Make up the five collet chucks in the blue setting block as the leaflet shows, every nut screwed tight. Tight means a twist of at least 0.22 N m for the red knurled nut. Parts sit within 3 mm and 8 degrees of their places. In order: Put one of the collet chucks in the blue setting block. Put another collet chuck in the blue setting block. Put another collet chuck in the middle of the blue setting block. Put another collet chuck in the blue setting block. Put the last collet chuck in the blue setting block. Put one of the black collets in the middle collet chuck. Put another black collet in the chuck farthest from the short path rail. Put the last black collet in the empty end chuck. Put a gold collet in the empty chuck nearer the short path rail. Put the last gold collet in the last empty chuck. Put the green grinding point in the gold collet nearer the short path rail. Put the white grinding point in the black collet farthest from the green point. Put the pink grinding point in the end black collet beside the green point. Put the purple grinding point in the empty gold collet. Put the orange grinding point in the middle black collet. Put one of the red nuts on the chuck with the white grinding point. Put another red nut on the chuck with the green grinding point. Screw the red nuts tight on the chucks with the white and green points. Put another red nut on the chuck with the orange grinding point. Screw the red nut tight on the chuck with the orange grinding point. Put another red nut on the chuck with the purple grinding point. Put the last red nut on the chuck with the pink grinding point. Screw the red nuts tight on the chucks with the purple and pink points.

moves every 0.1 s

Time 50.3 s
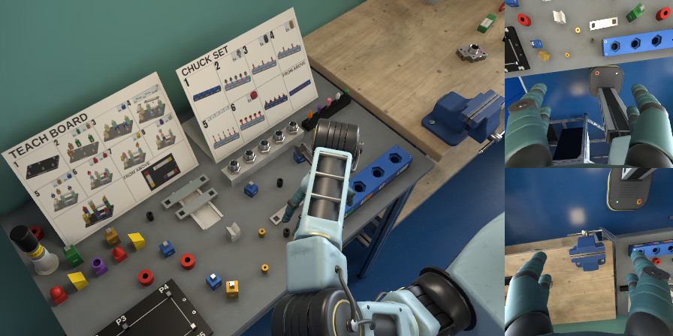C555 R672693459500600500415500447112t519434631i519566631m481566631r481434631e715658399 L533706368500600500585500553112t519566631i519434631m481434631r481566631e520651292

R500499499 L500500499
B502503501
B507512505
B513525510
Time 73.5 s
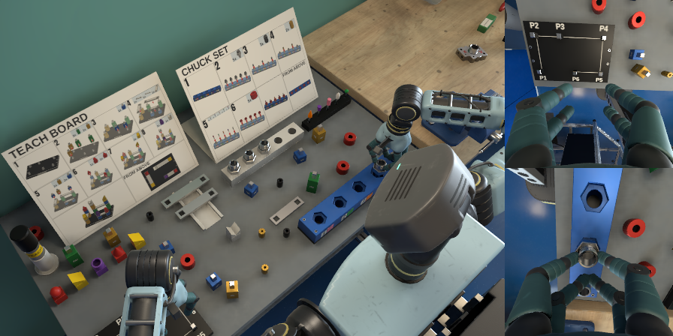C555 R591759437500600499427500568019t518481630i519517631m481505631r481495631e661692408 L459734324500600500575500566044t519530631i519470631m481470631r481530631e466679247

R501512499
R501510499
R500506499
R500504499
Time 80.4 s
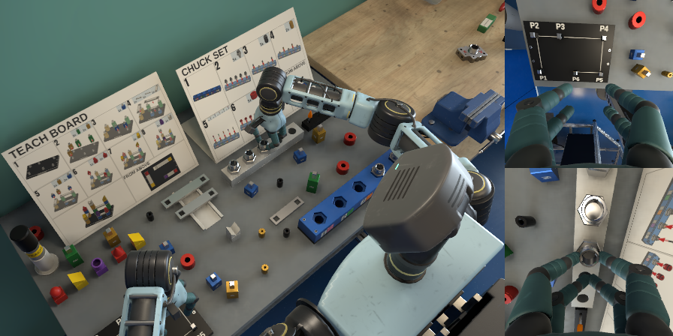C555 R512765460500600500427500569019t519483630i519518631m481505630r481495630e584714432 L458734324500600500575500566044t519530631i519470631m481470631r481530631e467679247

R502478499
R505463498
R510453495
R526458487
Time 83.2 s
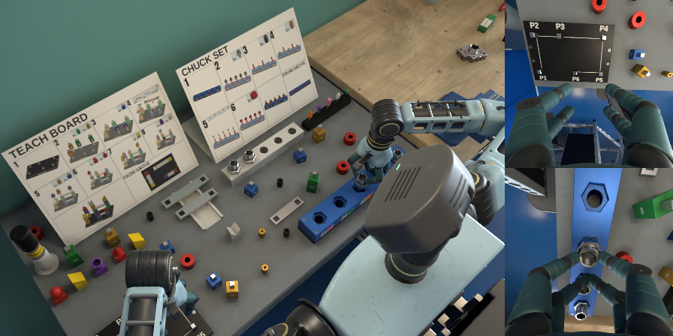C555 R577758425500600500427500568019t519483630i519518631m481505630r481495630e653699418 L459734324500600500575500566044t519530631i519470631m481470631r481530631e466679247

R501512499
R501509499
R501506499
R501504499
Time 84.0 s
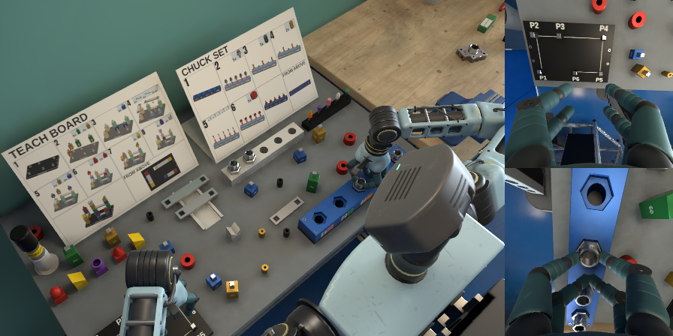C555 R577763425500600500426500568019t519483630i519518631m481505630r481495630e653700418 L459734324500600500575500566044t519530631i519470631m481470631r481530631e467679247

Rt500505498i500490497m500492496r500508496
Rt500499500i500501500m500501500r500499500
R501500499t500497500i500503500m500503500r500497500
Rt500496500i500505500m500505500r500495500
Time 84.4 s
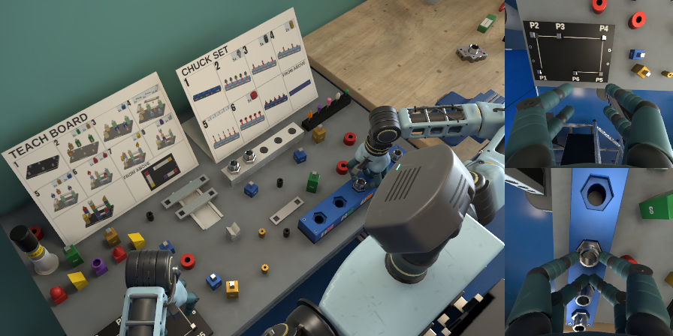C555 R577763425500600500426500568024t519481630i519521631m481507630r481493630e653700418 L459734324500600500575500566044t519530631i519470631m481470631r481530631e467679247

Rt500483501i500516500m500523501r500477501
Rt500485501i500516500m500523501r500477501
Rt500492501i500508500
Ri500501500m500510500r500490500
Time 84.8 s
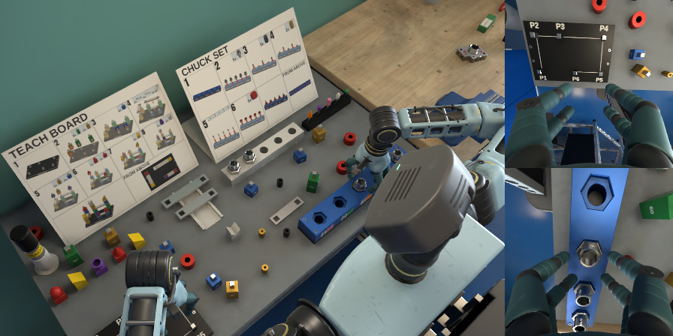C555 R577763425500600500426500568052t519466631i519534631m481528631r481472631e653700418 L459734324500600500575500566044t519530631i519470631m481470631r481530631e466679247

hold
R501498499
R501489499
R498479500
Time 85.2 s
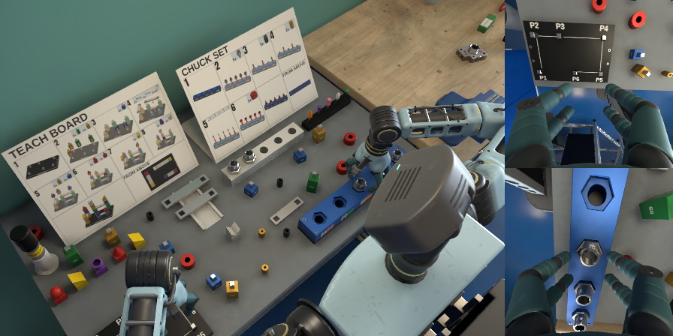C555 R577762425500600500426500568048t519468631i519533631m481532631r481468631e653700418 L459734324500600500575500566044t519530631i519470631m481470631r481530631e466679247

R487470504
R472468508
R456477514500501500500e453521532
R445488518e442525533
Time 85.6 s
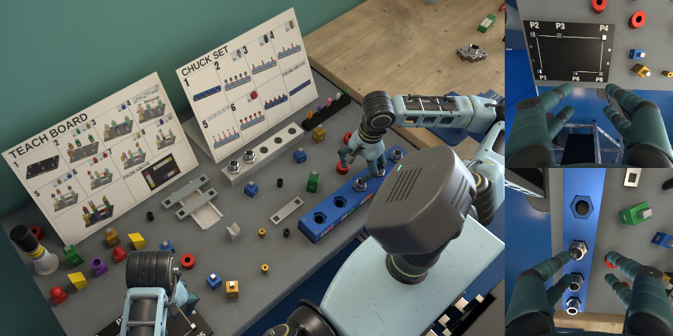C555 R569752428500600499427500568048t519468631i519532631m481532631r481468631e645704424 L459734323500600500575500566044t519530631i519470631m481470631r481530631e466679247

R439497519e434522530
R437501519
R438503518
R438503519
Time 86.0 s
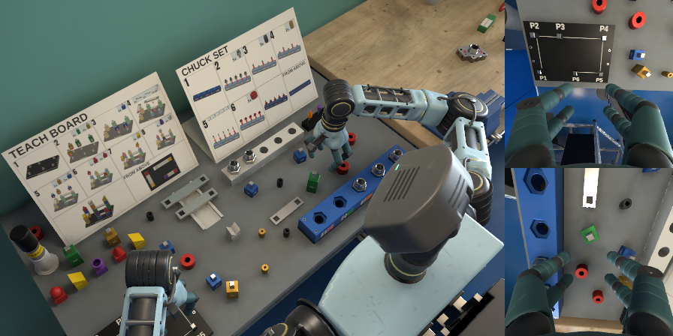C555 R547752435501600499427501568048t519468631i519532631m481532631r481468631e622711434 L458734324500600500575500566044t519530631i519470631m481470631r481530631e467679247

R438503519
R437503519
R437503519
R438503519
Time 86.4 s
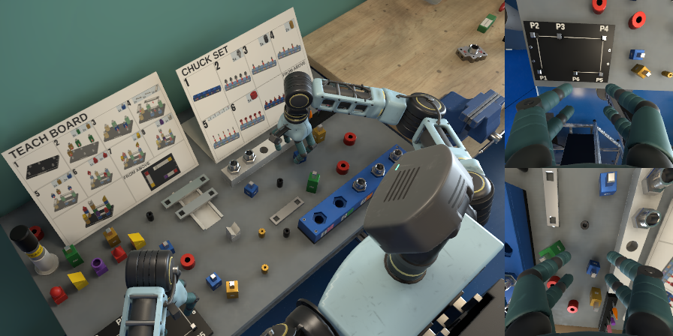C555 R524753443501600498427502568048t519468631i519532631m481532631r481468631e599713435 L458734324500600500575500566044t519530631i519470631m481470631r481530631e467679247

R440505519
R445507517502501501500
R459510513
R473512508
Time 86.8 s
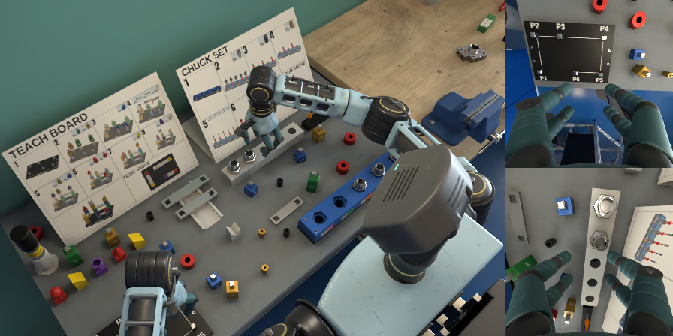C555 R505756449501600498428502569048t519468631i519532631m481532631r481468631e578710430 L458734324500600500575500566044t519530631i519470631m481470631r481530631e467679247

R487510505
hold
hold
hold
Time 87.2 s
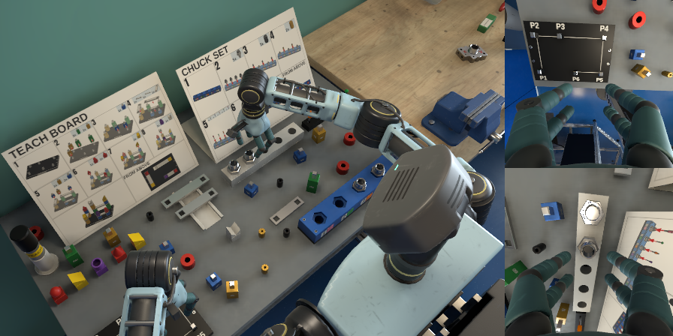C555 R501758450501600500428501569048t519468631i519532631m481532631r481468631e574711428 L458734323500600500575500566044t519530631i519470631m481470631r481530631e467679247

hold
R502506499500499501500t500506500i500495500m500495500r500505500
R502512499
R502517500i500495500m500495500r500505500
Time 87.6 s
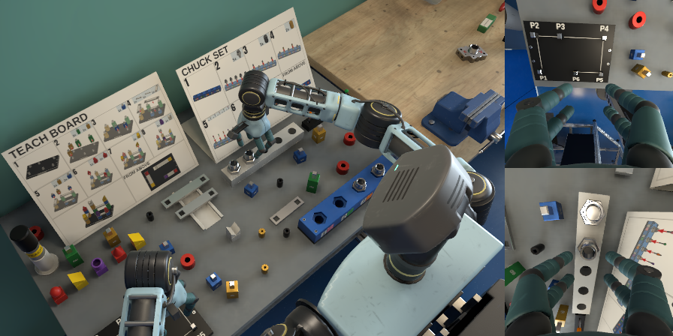C555 R501760450500600500427500568041t519472632i519530631m481529631r481471631e575712428 L458734323500600500575500566044t519530631i519470631m481470631r481530631e467679247

R502517500t500506500i500494500m500495500r500505500
R502512500t500506500i500494500m500494500r500506500
Rt500506500i500494500
Rt500506500i500494500m500494500r500506500
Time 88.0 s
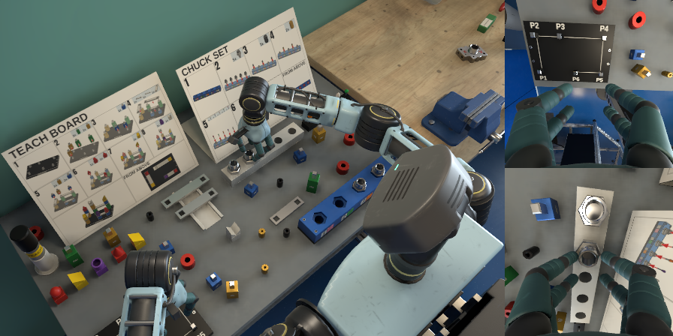C555 R501765451500600500427500568028t519479631i519523631m481523631r481477631e575714428 L458734324500600500575500566044t519530631i519470631m481470631r481530631e467679247

Rt500506500i500494500m500494500r500506500
Rt500501500i500494500m500494500r500506500
Ri500499500m500494500r500506500
Ri500499499m500494500r500506500
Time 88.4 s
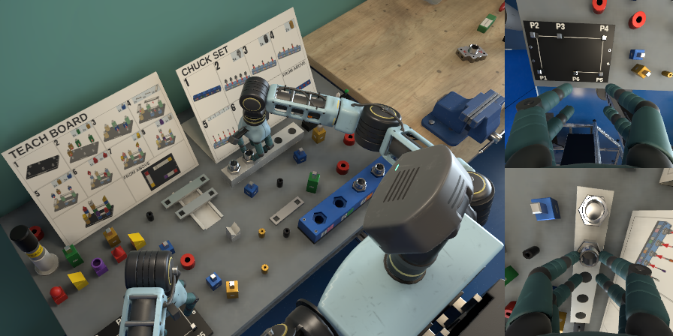C555 R501765451500600500427500568023t519480632i519520632m481517631r481483631e575714428 L458734323500600500575500566044t519530631i519470631m481470631r481530631e467679247

Rt500500499m500494500r500506500
Rm500494500r500506500
Rm500494500r500506500
Rm500494500r500506500
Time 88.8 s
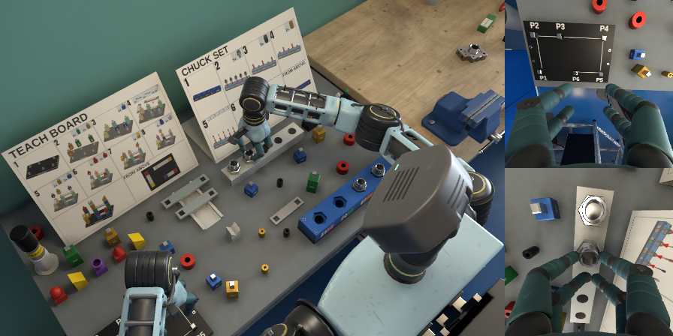C555 R501765451500600500427500568024t519480631i519520631m481510631r481490631e575714428 L458734324500600500575500566044t519530631i519470631m481470631r481530631e467679247

Rm500494500r500506500
Rt500505499i500492498m500493497r500506497
Rt500514495i500479492m500482490r500518490
Rt500521491i500468484m500472480r500528480
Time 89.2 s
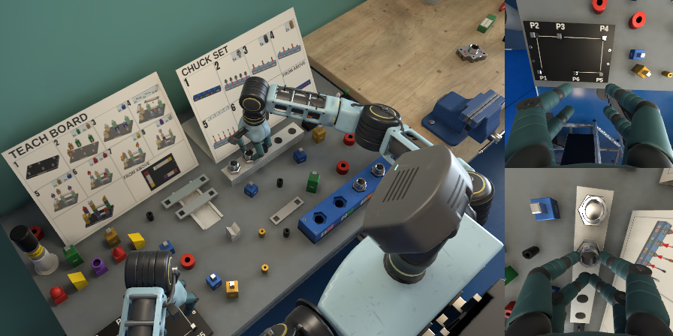C555 R501765451500600500427500568020t519482631i519519631m481505631r481494631e575714428 L458734324500600500575500566044t519530631i519470631m481470631r481530631e467679247

Rt500522489i500466481m500471478r500530478
Rt500522489i500466481m500470478
Rt500522490m500471479r500530479
hold
hold
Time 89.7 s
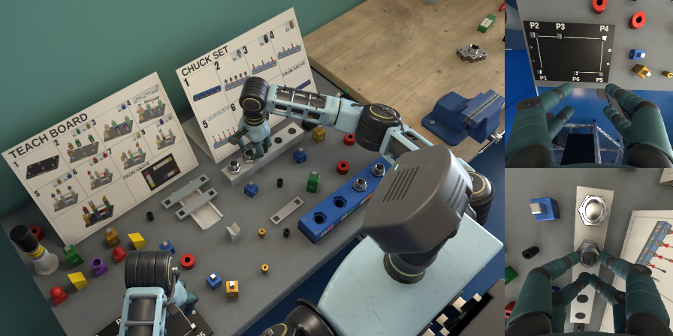C555 R501765451500600500427500568019t519483630i519518631m481505630r481495630e575714428 L458734324500600500575500566044t519530631i519470631m481470631r481530631e467679247

R501489499
R502477499e500488502
R505460497e503481505
R511450494
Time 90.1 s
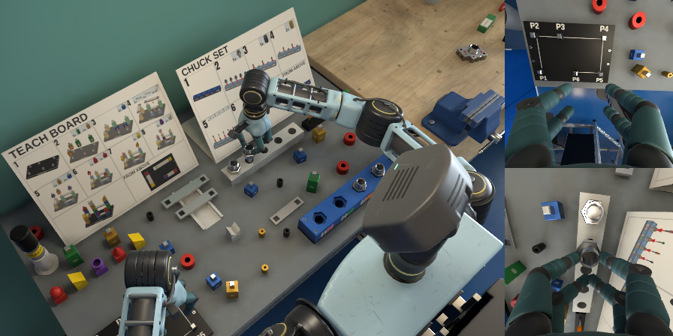C555 R502756450500600500427500568019t519483630i519518631m481505630r481495630e575711429 L458734324500600500575500566044t519530631i519470631m481470631r481530631e467679247

R525453486
R539463477
R551479471500500500500e551497517
R557490468e554498514
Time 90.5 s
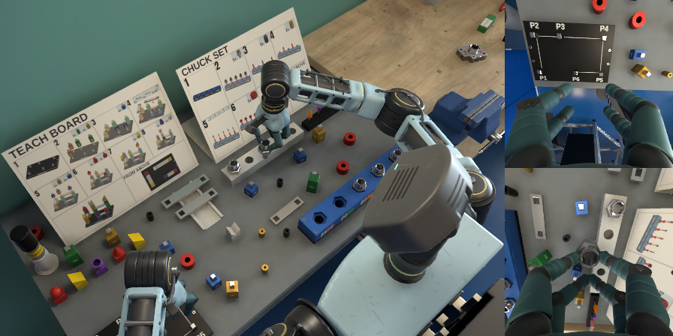C555 R515744442499600502427498568019t519483630i519518631m481505630r481495630e587708434 L458734324500600500575500566044t519530631i519470631m481470631r481530631e467679247

R559497466e556499510
R559499465e555495506
R559500465e554494502
R559500465e552494498
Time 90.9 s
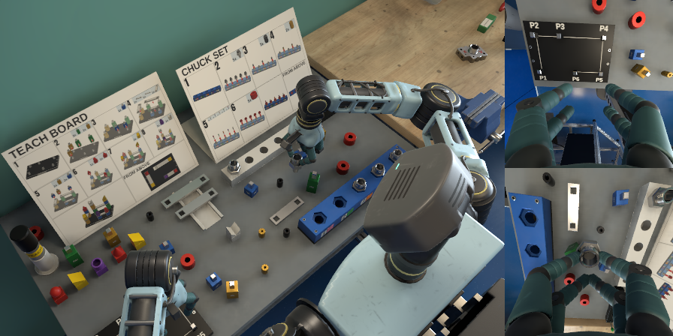C555 R535744430498600502427498568019t519483630i519518631m481505630r481495630e608706436 L458734324500600500575500566044t519530631i519470631m481470631r481530631e467679247

R559501464498499499500e552495494
R558502465
R555508467
R549514471
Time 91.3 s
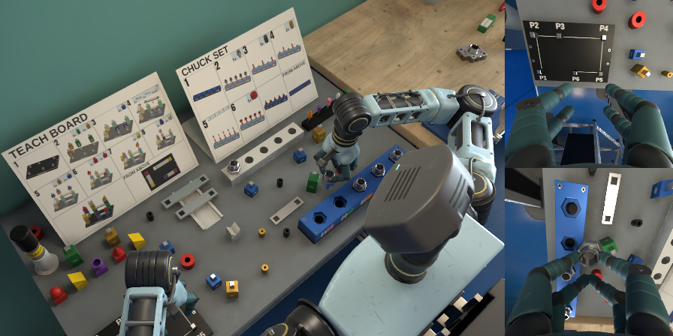C555 R555746418498600501426498567019t519483630i519518631m481505630r481495630e627705433 L459734324500600500575500566044t519530631i519470631m481470631r481530631e467679247

R535519479
R521520487
R509514494
hold
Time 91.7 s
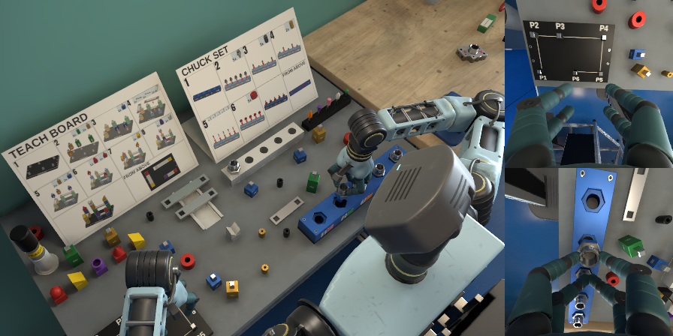C555 R562752413499600501426499567019t519483630i519518631m481505630r481495630e636705429 L459734324500600500575500566044t519530631i519470631m481470631r481530631e466679247

R501501499
hold
hold
R501503499t500521491i500465480
R501508498499500499500
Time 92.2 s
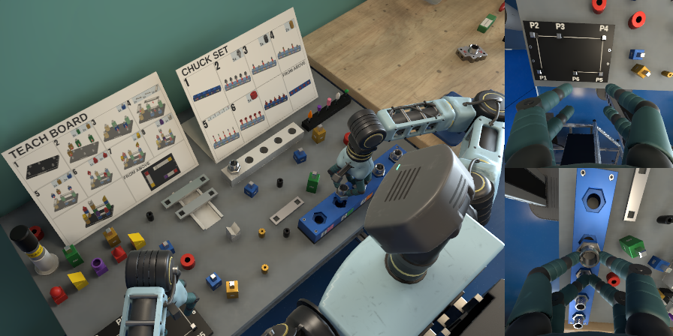C555 R562753413499600500426499568019t519483630i519518631m481505630r481495630e637705429 L459734324500600500575500566044t519530631i519470631m481470631r481530631e467679247

R501514498
R501517499
R502518499
R502516499
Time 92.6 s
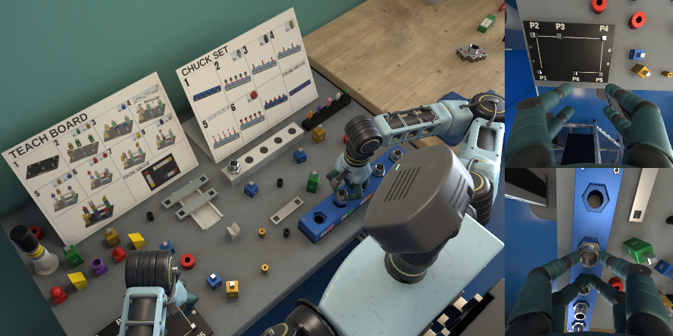C555 R562759413501600499426501568019t519483630i519518631m481505630r481495630e636707429 L458734324500600500575500566044t519530631i519470631m481470631r481530631e467679247

R501512499
R501509499
R500506499
R501504499
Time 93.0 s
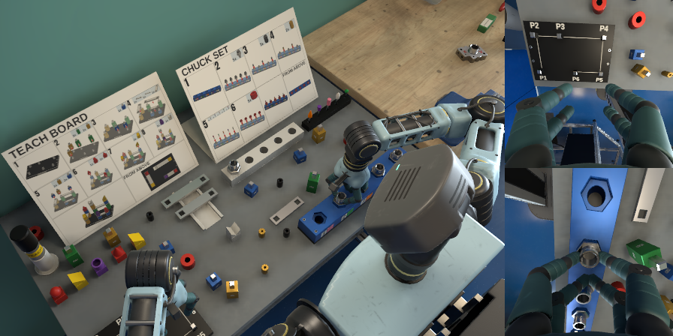C555 R562762413500600499426501568019t519483630i519518631m481505630r481495630e637708429 L458734324500600500575500566044t519530631i519470631m481470631r481530631e467679247

hold
hold
hold
R501500499t500516494i500473487m500477486r500523486
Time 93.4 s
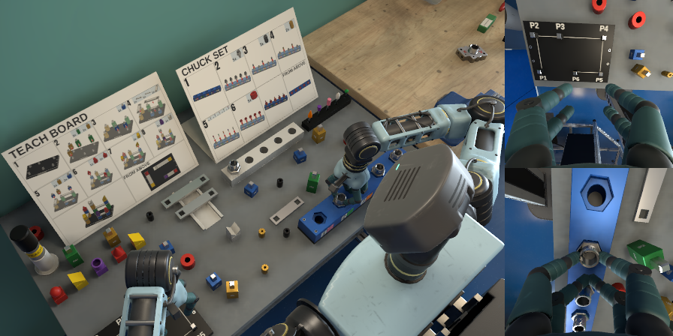C555 R562763413500600499426501568019t519483630i519518631m481505630r481495630e637708429 L459734324500600500575500566044t519530631i519470631m481470631r481530631e467679247

Rt500505498i500490497m500492496r500508496
Rt500499500i500501500m500501500r500499500
Rt500497500i500503500m500503500r500497500
Rt500495500i500505500m500505500r500495500
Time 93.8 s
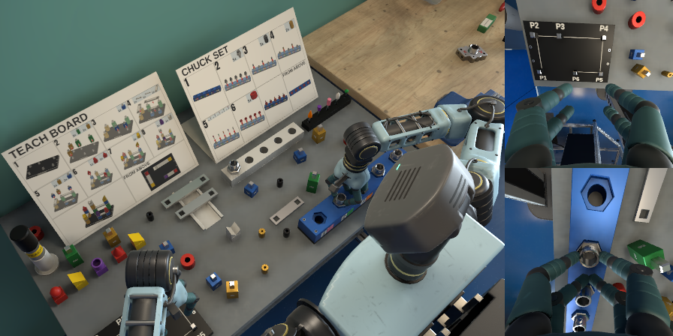C555 R562763413500600499426501568024t519481630i519521631m481507631r481493631e637708428 L459734324500600500575500566044t519530631i519470631m481470631r481530631e467679247

Rt500482500i500517499m500524500r500477500
Rt500485501r500477501
Rt500493500i500508499m500519500r500481500
Ri500501500m500510500r500490500
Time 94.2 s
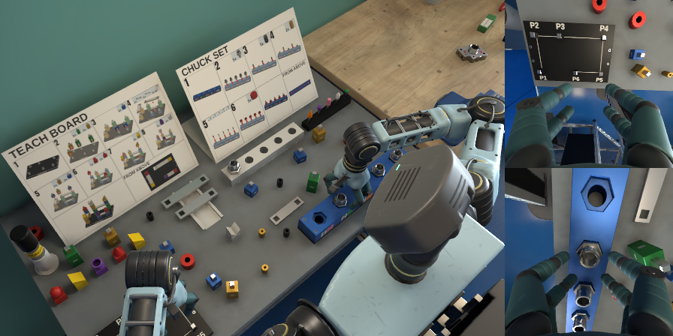C555 R562763413500600499426501568052t519466631i519535631m481528631r481472631e637708429 L459734324500600500575500566044t519530631i519470631m481470631r481530631e466679247

Ri500497501
R501498499
R501490499501500500500i500499500
R499480500
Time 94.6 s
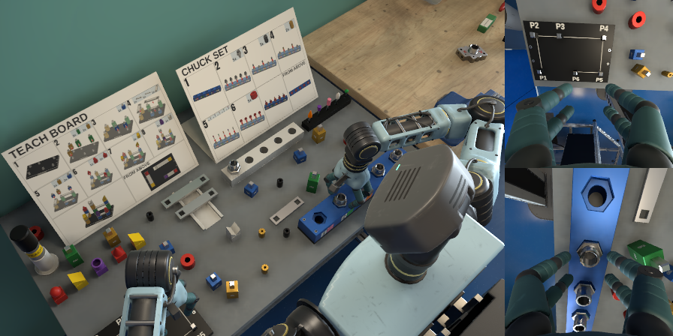C555 R562762413500600500426501567048t519468631i519532631m481532631r481468631e637708429 L459734324500600500575500566044t519530631i519470631m481470631r481530631e466679247

R489471504
R475468509
R459476515e458500517
R448487519
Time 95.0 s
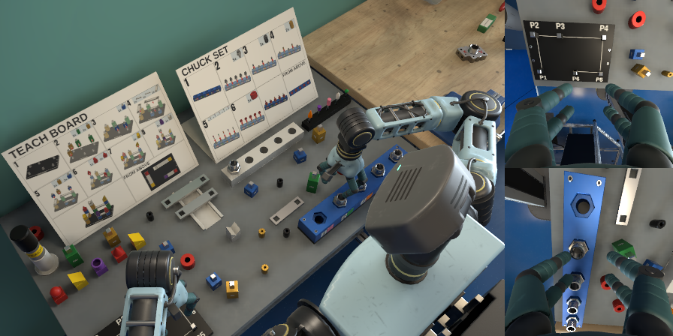C555 R555752416500600500426500568048t519468631i519532631m481532631r481468631e628707432 L459734323500600500575500566044t519530631i519470631m481470631r481530631e466679247

R443497521
R441501522
R441502522
R441503522
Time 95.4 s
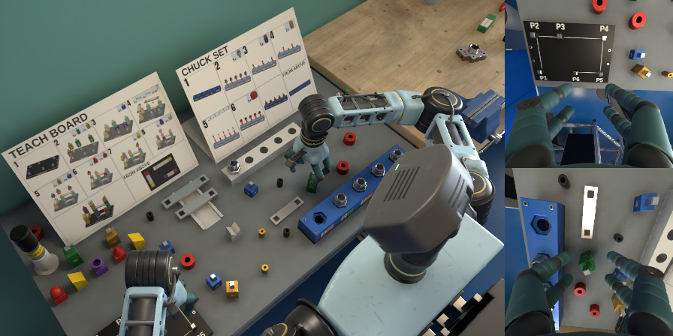C555 R534752424501600499426502568048t519468631i519532631m481532631r481468631e608709436 L458734324500600500575500566044t519530631i519470631m481470631r481530631e467679247

R441503522501500502500
R440503522
R441503523
R442504522502501502500
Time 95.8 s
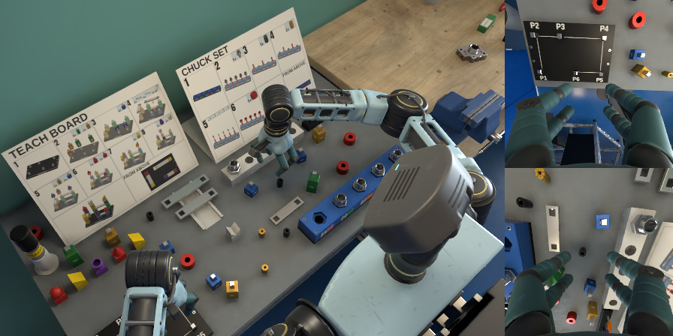C555 R512753432501600499426502568048t519468631i519532631m481532631r481468631e587709434 L458734324500600500575500566044t519530631i519470631m481470631r481530631e467679247

R444505522e444491479
R449507520e447489476
R461510515
R475513510
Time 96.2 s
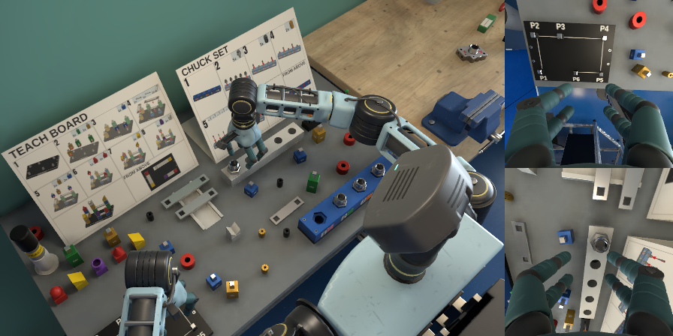C555 R494755439501600499427501568048t519468631i519532631m481532631r481468631e569706426 L458734323500600500575500566044t519530631i519470631m481470631r481530631e467679247

R488509506
hold
hold
hold
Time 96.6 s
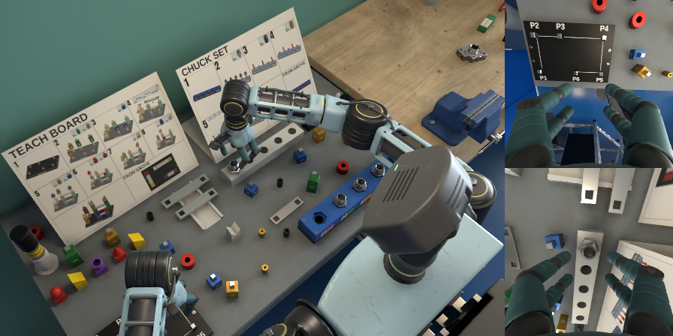C555 R490758441500600500427500568048t519468631i519532631m481532631r481468631e565706424 L458734323500600500575500566044t519530631i519470631m481470631r481530631e467679247

hold
R502507501500500500500t499505501i500495500m500495500r500505500
R503513502
R503518502m500495500r500505500
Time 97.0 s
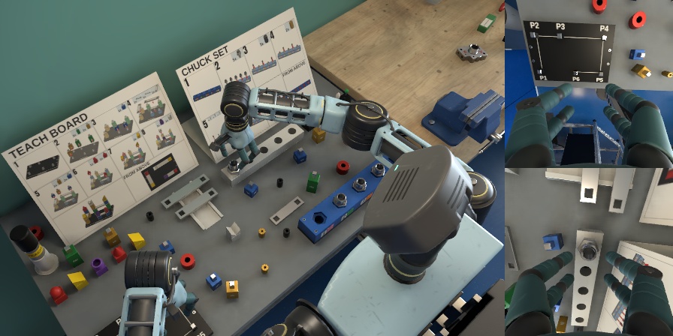C555 R490760441500600500427500568042t518472631i519530631m481529631r481471631e565707423 L458734323500600500575500566044t519530631i519470631m481470631r481530631e467679247

R502518501t500505500i500495500m500495500r500505500
R502512500t500506500i500495500m500495500r500505500
Rt500506500m500495500r500505500
Rt500506500i500495500m500495500r500505500
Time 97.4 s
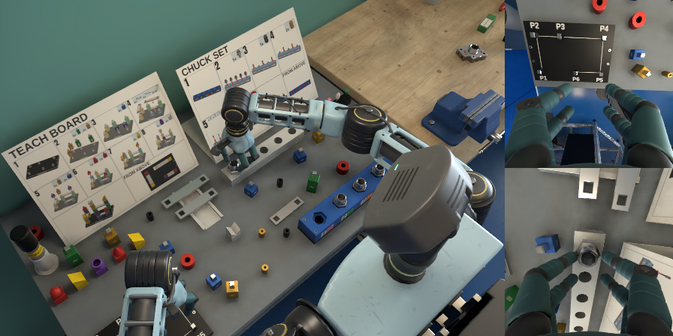C555 R490765442500600500427500568030t518478631i519524631m481524631r481476631e565709423 L458734324500600500575500566044t519530631i519470631m481470631r481530631e467679247

Rt500506500i500495500m500495500r500505500
Rt500503500m500495500r500505500
R501500500t500500499i500496500m500495500r500505500
Ri500501500m500495500r500505500
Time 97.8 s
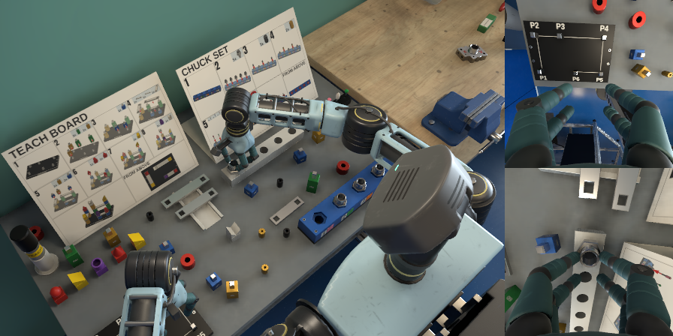C555 R491765442500600500427500568024t518481632i519521631m481518631r481482631e565709423 L458734323500600500575500566044t519530631i519470631m481470631r481530631e467679247

Ri500501500m500495500r500505500
Rm500495500r500505500
Rm500495500r500505500
Rt500499500m500495500r500505500
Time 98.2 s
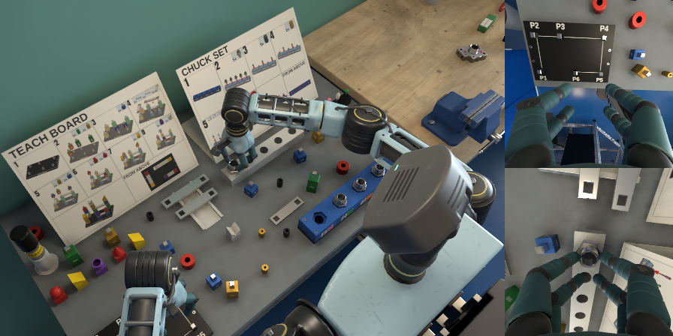C555 R490765442500600500427500568025t518480631i519522631m481513631r481487631e565709423 L458734323500600500575500566044t519530631i519470631m481470631r481530631e467679247

Rm500495500r500505500
Rm500495500r500505500
Rm500495500r500505500
Rt500501500i500498499m500499499r500502499
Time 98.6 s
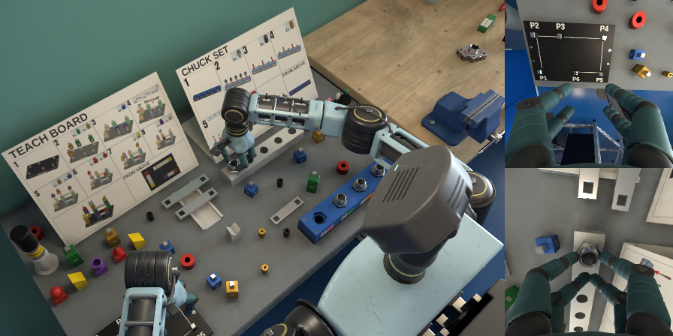C555 R490765442500600500427500568026t518479631i519522631m481507631r481493631e565709423 L458734323500600500575500566044t519530631i519470631m481470631r481530631e467679247

Rt500510497i500485495m500487493r500513493
Rt500504500i500495500m500497500r500503500
Rt500501500i500498500m500497499r500503499
Rt500509496i500485494m500485492r500516492
Rt500518492i500472486m500473482r500528482
Rt500521490i500467482m500469478r500531477
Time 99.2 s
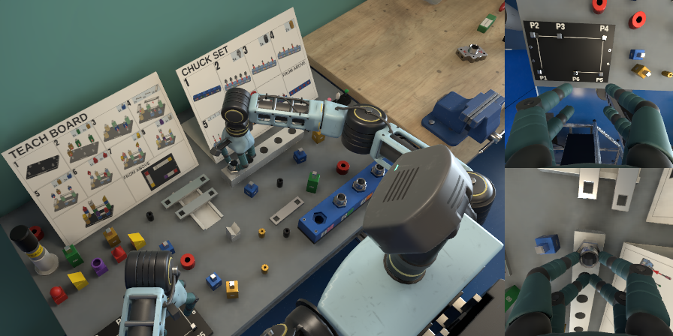C555 R490765442500600500427500568020t518482630i519518630m481505630r481495631e565709423 L458734323500600500575500566044t519530631i519470631m481470631r481530631e467679247

R502497500t500521491r500531478
R502489499
R502477499
R504460498
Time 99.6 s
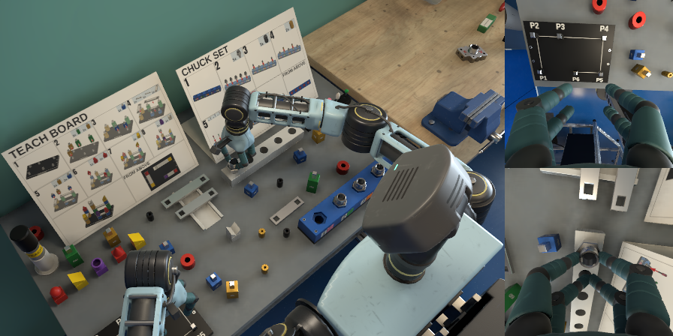C555 R490762441500600500427500568019t518483630i519518630m481505630r481495630e565708423 L458734324500600500575500566044t519530631i519470631m481470631r481530631e467679247

R509448495
R522449486
R535458476e531490520
R548474468e543497523
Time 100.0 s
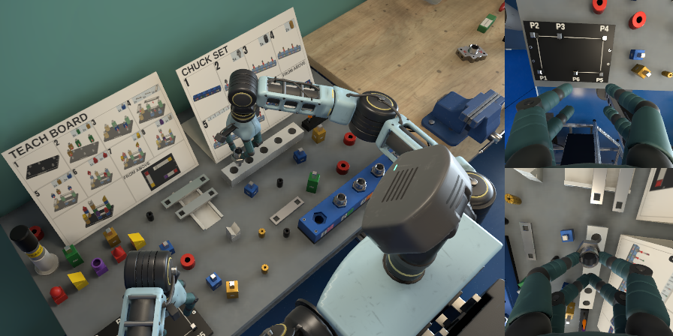C555 R496745437499600501427499568019t518483630i519518630m481505630r481495630e572703428 L458734323500600500575500566044t519530631i519470631m481470631r481530631e467679247

R554487464e547501521
R557496462e548499518
R557499461e544500513
R557499460498501498500e544501510
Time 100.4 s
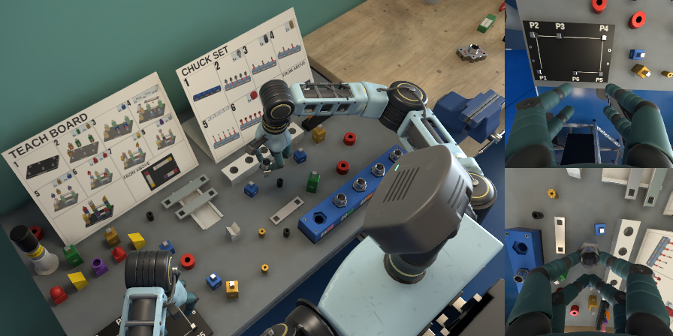C555 R515742424499600502427498568019t518483630i519518630m481505630r481495630e590703435 L458734324500600500575500566044t519530631i519470631m481470631r481530631e467679247

R557500460e542502507
R557501460
R556503461
R552510464
